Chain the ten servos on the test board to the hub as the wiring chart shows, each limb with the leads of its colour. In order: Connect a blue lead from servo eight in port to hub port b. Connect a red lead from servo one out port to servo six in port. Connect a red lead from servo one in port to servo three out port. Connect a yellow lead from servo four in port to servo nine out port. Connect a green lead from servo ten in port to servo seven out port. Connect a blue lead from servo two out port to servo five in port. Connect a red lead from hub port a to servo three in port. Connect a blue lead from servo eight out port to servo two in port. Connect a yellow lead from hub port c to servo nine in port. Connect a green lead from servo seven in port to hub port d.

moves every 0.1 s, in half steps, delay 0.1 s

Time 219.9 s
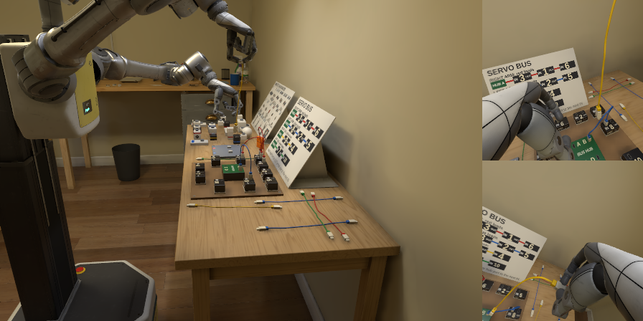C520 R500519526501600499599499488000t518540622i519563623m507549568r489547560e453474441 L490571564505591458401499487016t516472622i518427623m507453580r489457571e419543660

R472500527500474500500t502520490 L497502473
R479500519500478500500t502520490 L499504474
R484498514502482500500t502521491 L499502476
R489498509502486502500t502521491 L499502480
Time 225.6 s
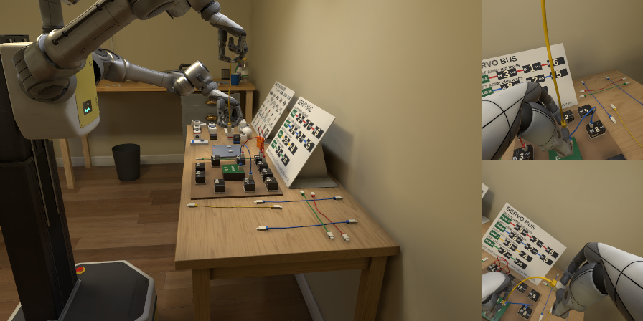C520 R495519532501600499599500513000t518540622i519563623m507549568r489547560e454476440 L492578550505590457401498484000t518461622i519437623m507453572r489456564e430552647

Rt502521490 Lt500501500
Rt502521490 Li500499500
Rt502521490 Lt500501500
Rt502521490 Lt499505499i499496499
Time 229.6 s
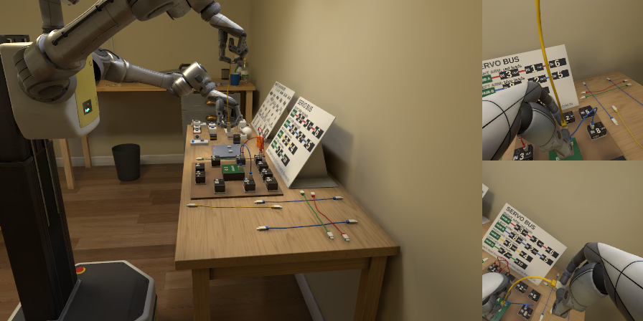C520 R495521531500600502599499513000t518540622i520563623m507549568r489547560e454478438 L491577551508590458402500482000t518461622i519438623m507453570r489456562e429552648

R502538466520498503500 L496438546510504501500t503473487m500499498
R503554460526500503500 L497420550514506502500t503473487m500499499r500499499
R503568462531500506500 L498410544518506504500t503473487m500499499r499498499
R501582474533500506500 L499402526524504505500t503473487
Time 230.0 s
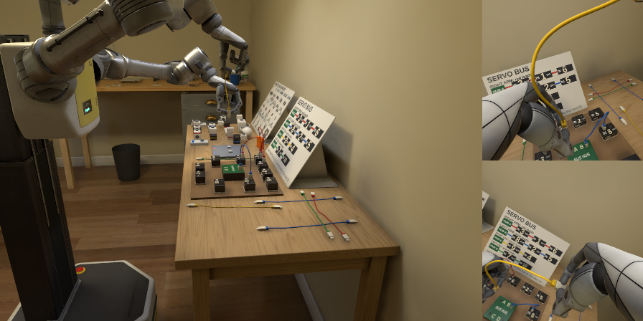C520 R496529526498599515599500513000t518540622i520563623m507549568r489547560e452485428 L491565560506593464401500486000t518461622i519438623m507452568r489454561e427542653

R502594488536500505500 L499400506526502503500t503473487e533402476
R498604502536500505500 L502398488528502504500t503473487e542396453
R496608514538500505500 L503400478530500504500t503473487
R492606527538500505500e505610478 L502406472528500504500t503473487i505524485
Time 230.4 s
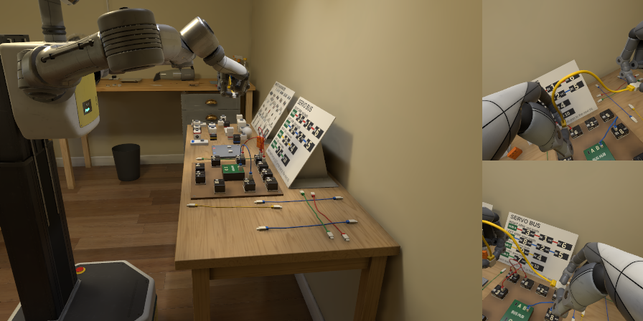C520 R496549525495592539599500513000t518540622i520563623m507549568r489547560e451502415 L491545562502598481401500487000t518461622i519438623m507451568r488453560e432522650

R491600537536500505500 L500418470524500503500t503473487
R490590547534500504500 L500432472518500502500t503473487
R492574549528500504500t504515494i502486493 L499448478514500502500t503473487
R493554541522500503500t501505498i500495498 L500464484510500501500t503473487e510460469
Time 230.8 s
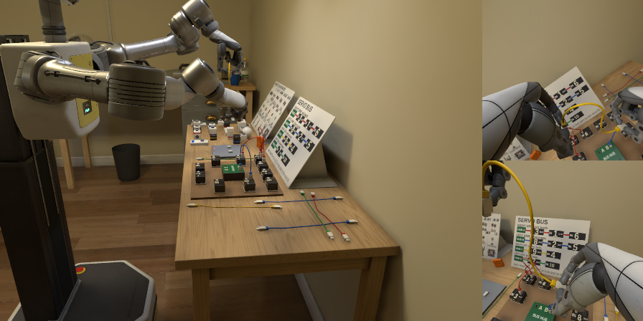C520 R495568533491580559599501514000t518540622i520563623m507549568r489547560e452525413 L492530556500600496401500487000t518461622i519438623m507451568r488453560e440506638

R494532529514502500500t500499500i499500500 L499476490t503473487e502466482
R496514516508502499500i499501500 Lt503473487
Lt503473486
Rt500500499i500501500 Lt503473486
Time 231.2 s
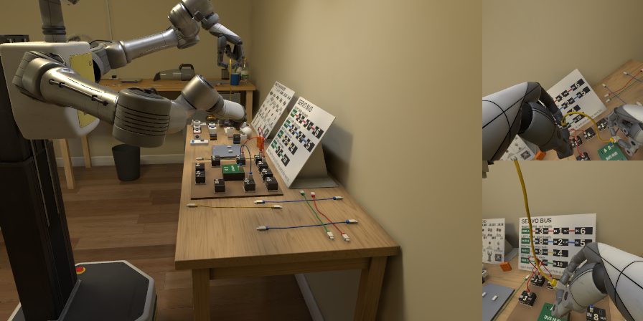C520 R494574539491575566599500513002t518538622i520565624m507549568r489547560e453538415 L492526554500600500401500487000t518461622i519438623m507451568r488453560e441499634

Rt499497500i500502500 L498498502t503473486
Rt499496500i500504499 Lt503473487
Rt499496500i499502499m500499505r500498504 Lt502473487
Ri499501500m500499506r500497507 Lt502473487
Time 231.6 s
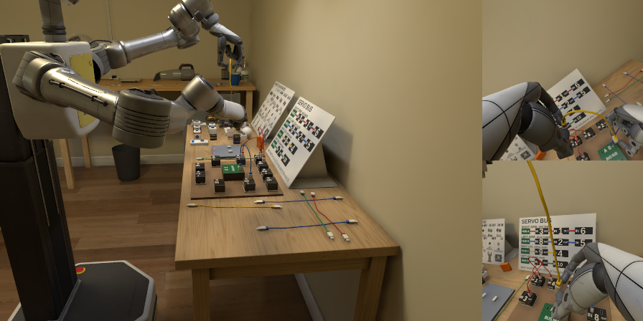C520 R494574539491574566599500513007t517535622i519568623m507548569r489546561e453538415 L492526554500600500401500487000t518461622i519438623m507451568r488453560e440499634

Rt500497500i499501500m500500506r500497507 Lt502473486
R496498497496500499500t499495500i499504500m500500506r500499506 Lt502473486
R497496494490500499500t499497500i499502500m500500506r500500504 Lt502473487
R496490485482500498500t499496500i499504500 Lt502473487
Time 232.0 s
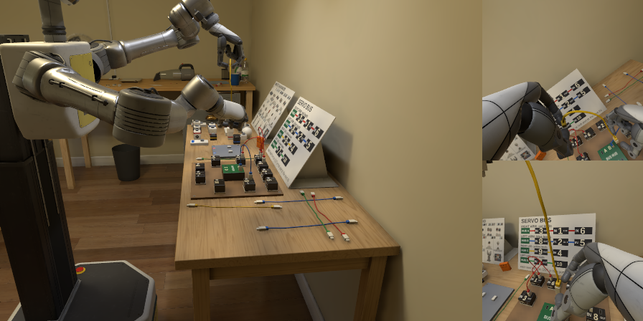C520 R494574538491576565599500513012t517531622i518571623m507547577r489544569e453538415 L492526554500600500401500487000t518461622i519438623m507451568r488453560e440499634

R495488479474500497500 Lt502473487
R493486475470500496500m500500501r500500501 Lt502473486
R493486475470498496500e511440509 Lt502473486
R495488479476498497500e509450511 Lt502473487e500502500
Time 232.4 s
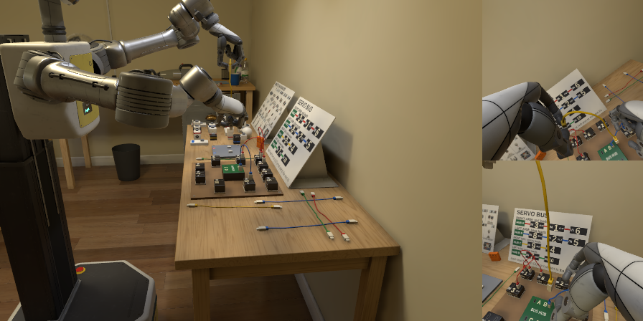C520 R494572533493586551599500513016t516528622i517574623m507547580r489544571e454529416 L492526554500600500401500487000t518461622i519438623m507451568r488453560e440499634

R496492487484500498500 Lt502473487
R497496496490500499500 Lt502473487
R498498500496500499500 Lt502473486
R498498500 Lt502473486
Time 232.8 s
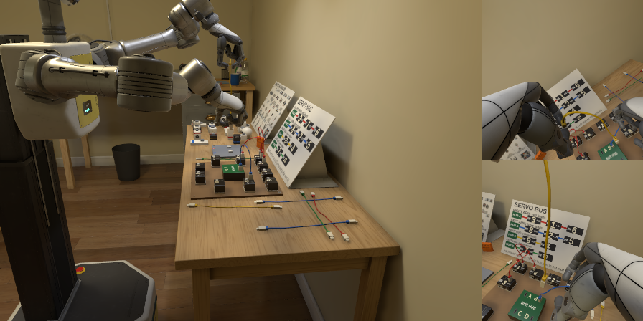C520 R493571530494591542599500513017t516528622i517574623m507547580r489544571e455522417 L492526554500600500401500487000t518461622i519438623m507451568r488453560e440499634

Lt502473487
Lt502473487
R498498502 Lt502473487
R497498504 Lt502473486
R497500506 L497498504t502473486
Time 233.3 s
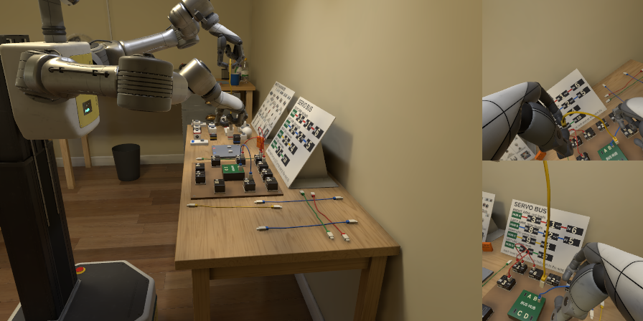C520 R493571530494590542599500513017t516528622i517574623m507547580r489544571e455522417 L492526554500600500401500487000t518461622i519438623m507451568r488453560e440499634

Lt502473487
Lt502473487
Lt502473486
Lt502473486
Lt502473486
Lt502473486
Lt502473486
Lt502473486
Lt502473486
R497498504 Lt502473486
R499502508504500501500 Lt502473486
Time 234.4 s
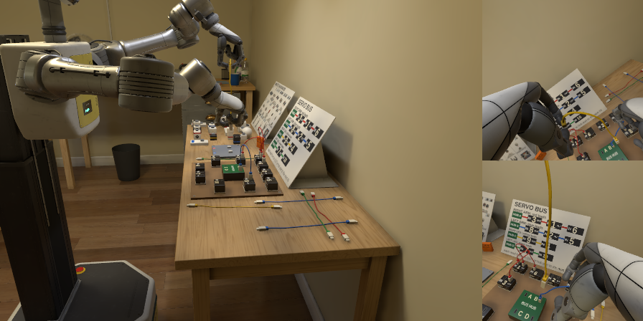C520 R493571531494590542599500513017t516528622i517574623m507547580r489544571e456522418 L492526555500600500401500487000t518461622i519438623m507451568r488453560e440499634

R500506516508502499500 Lt502473486
R501512526512502500500 Lt502473486
R500512534512502500500 Lt502473486
R497510536 Lt502473486
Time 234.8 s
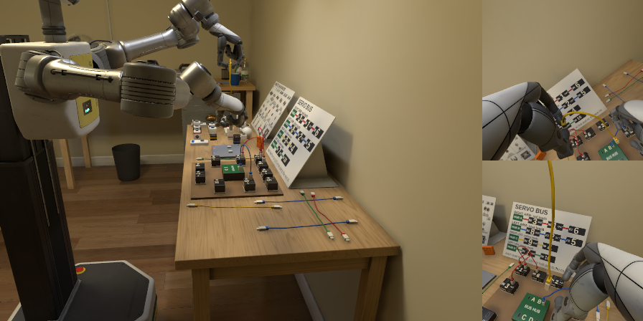C520 R494573534495588546599499512017t516528622i517574623m507547580r489544571e456526419 L492526555500600500401500487000t518461622i519438623m507451568r488453560e440499634

R496506530504500501500 Lt502473486
R495502522 Lt502473486
R496500514 Lt502473486
Lt502473486
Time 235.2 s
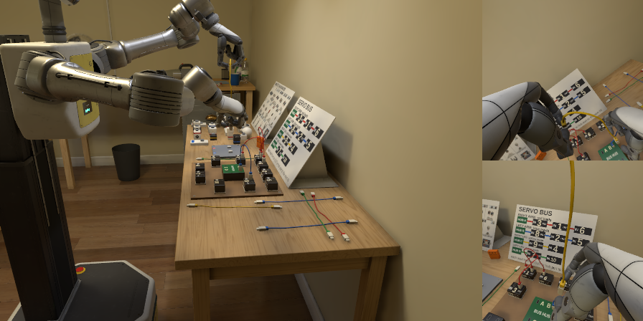C520 R493574540494587550599500512017t516528622i517574623m507547580r489544571e459530423 L492526555500600500401500487000t518461622i519438623m507451568r488453560e440499634

Lt502473486
Lt502473486
Lt502473486
Lt502473486
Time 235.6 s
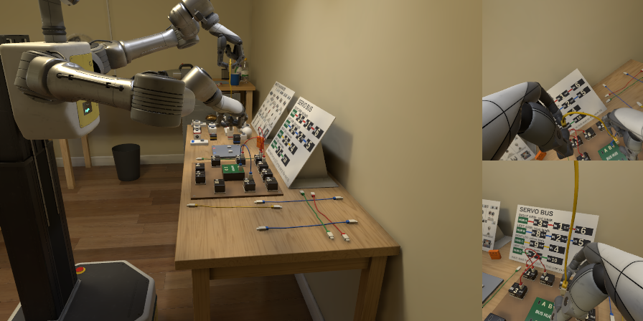C520 R493575541494586550599499512017t516528622i517574623m507547580r489544571e459531424 L492526555500600500401500487000t518461622i519438623m507451568r488453560e440499634

Lt502473486
Lt502473486
Lt502473486
Lt502473486
Lt501473486
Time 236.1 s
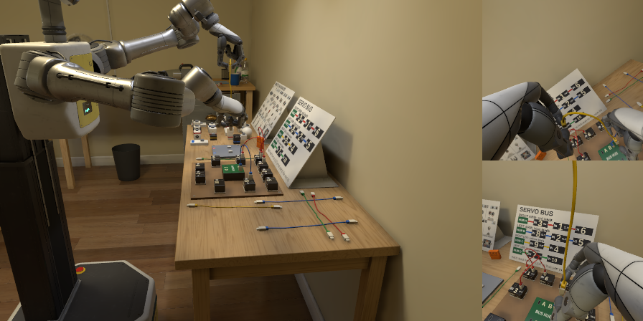C520 R493575541494586550599499512017t516528622i517574623m507547580r489544571e459531424 L492526555500600500401500487000t518461622i519438623m507451568r488453560e440499634

Lt501473486
R498498500 Lt501473486
Lt501473486
Rt500501500i500499500 Lt501473486
Rt501504500i501496500 Lt501473486
Lt501473486
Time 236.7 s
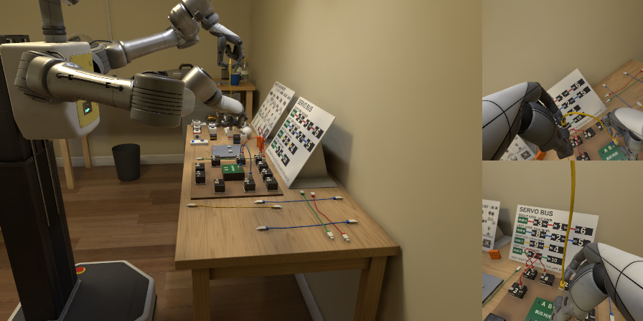C520 R493575541494586550599499512016t516529622i517573623m507547580r489544571e459531424 L492526555500600500401500487000t518461622i519438623m507451568r488453560e440499634

Rt501504500i501496500 Lt501473486
Rt501504500i500496500 Lt501473486
Ri500496500 Lt501473486
Rt501504500i500496500 Lt501473486
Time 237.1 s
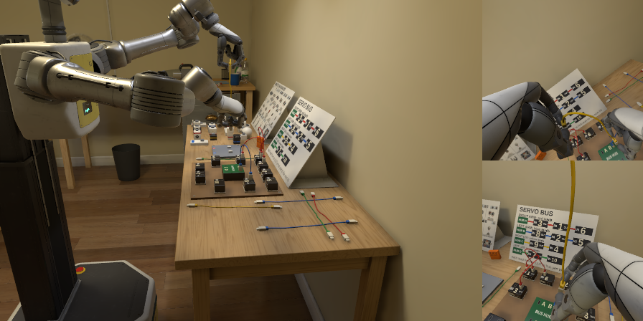C520 R493575541494586550599499512008t517534622i518568623m507547580r489544571e459531424 L492526555500600500401500487000t518461622i519438623m507451568r488453560e440499634

Rt500504500i500496500 Lt501473486
Rt500504500i500496500 Lt501473486
Rt501504500i501495500 Lt501473486
Rt500504499i501495498 Lt501473486
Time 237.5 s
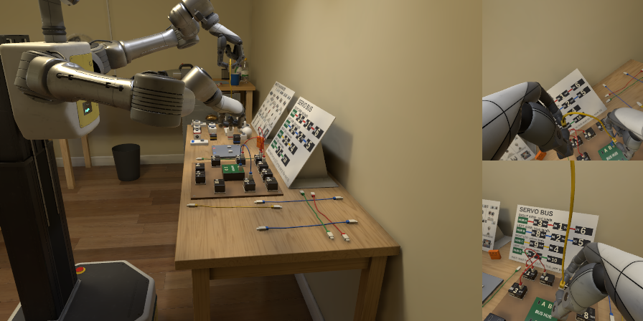C520 R493575541494586550599499512002t518538622i518564624m507547580r489544571e459531424 L492526555500600500401500487000t518461622i519438623m507451568r488453560e440499634

Rt501514495i503486492m500500497r500500497 Lt501473486
Rt503523489i505477485 Lt501473486
Rt503525488i505476485m500500496r500500497 Lt501473486
Rt503526488i505476485m500500497r500500497 Lt501473486
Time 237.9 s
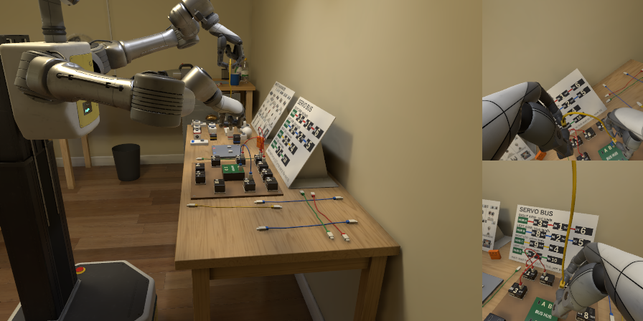C520 R493575541494586550599499512000t518539622i519562623m507547577r489544569e459531424 L492526555500600500401500487000t518461622i519438623m507451568r488453560e440499634

Rt503526488m500500497r500500497 Lt501473486
Rt503526487m500500497r500500497 Lt501473486
Rt503526487m500500497r500501497 Lt501473486
Rt503526487m500500497r500501497 Lt501473486
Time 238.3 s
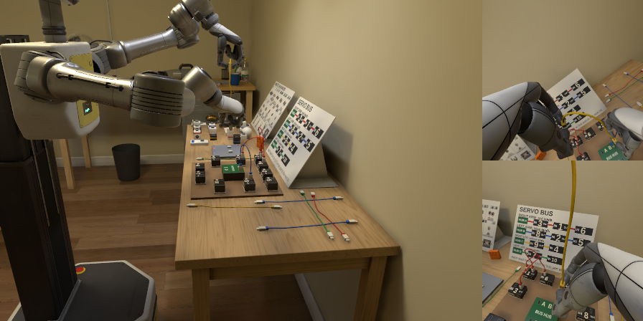C520 R493575541494586550599499512000t518539622i519562623m507548573r489544565e459531424 L492526555500600500401500487000t518461622i519438623m507451568r488453560e440499634

R496500499t503526487m500500497r500501497 L496500501t501473486
R491500505t503526487m500500497 L493506509498500500500t501473486
R485500510t503526487m500501497r500501498 L487514521496500499500t501473486
R473502521498502500500t503526487e511502522 L481530538490498499500t501473486
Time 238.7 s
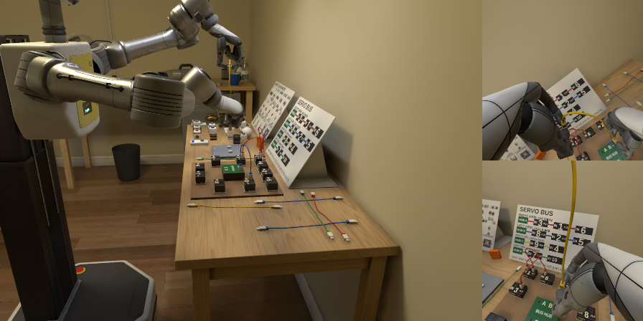C520 R493575541494586550599499512000t518539622i519562623m507548569r489545561e459531424 L492527556500600499401500487000t518461622i519438623m507451568r488453560e440499635

R462506531496502499500t503526487r500501499e517506537 L473544555484498498500t501473486
R452506540494502499500t503526487e522508547 L467556570480498497500t501473486
R446508543494502501500t503526487e523510553 L461564580480498497500t501473486
R442508545494502501500t503526487e524510562 L459570583478496499500t501473486
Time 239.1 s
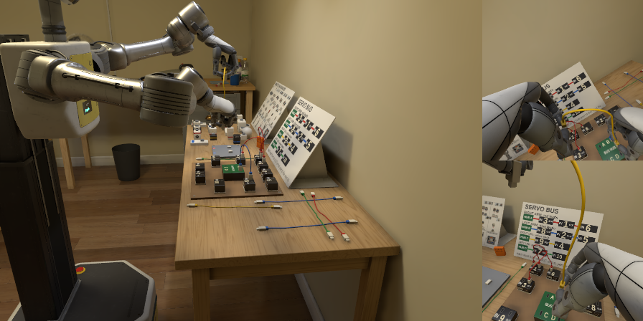C520 R485576547495588548599500511000t518539622i519562623m507549568r489546560e462532430 L487537567502599488401500486000t518461622i519438623m507451568r488453560e432507648

R442508545494502499500t503526487e524508566 L459570581478496499500t501473486
R444508543492502499500t503526487 L459570579478496497500t501473486
R444510541492502501500t503526487 L461570580478496497500t501473486
R446516539494502501500t503526487 L462570576478498497500t501473486
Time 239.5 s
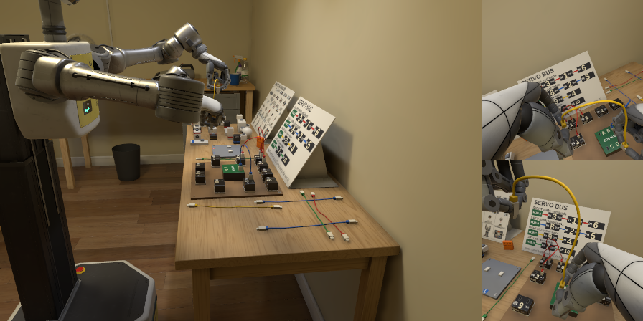C520 R472579557496590543600500509000t518539622i519562623m507549568r489546560e468534446 L478553585505596471401500483000t518461622i519438623m507451568r488453560e405522671

R451524538496502501500t503526487 L465572570480498499500t501473486
R462542529496502501500t503526487 L473574553486498498500t501473486
R473560519t503526487e499540536 L481574536490498499500t501473486i505524486
R485582506498500500500t503526487 L490576517t501473486
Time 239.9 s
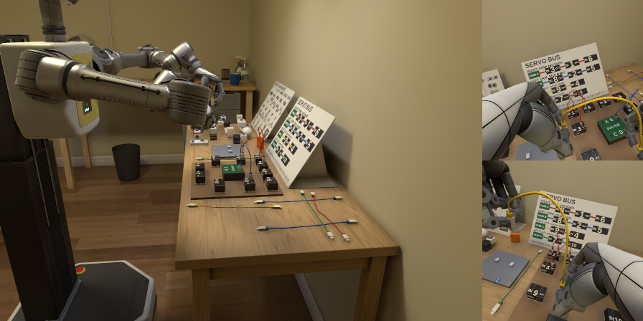C520 R464587564496591541600501507000t518539622i519562623m507549567r489546560e469541457 L472568597506592461402499482000t518461622i519438623m507451568r488453560e385527679

R494594499t503526487 L497572506t501473486
R498594498t503526487e484564498 L498562498t501473486i505524485
R498582498t503526487e484554498 L498546498t501473486
R498562498t503526487e486542498 L498524500t501473486
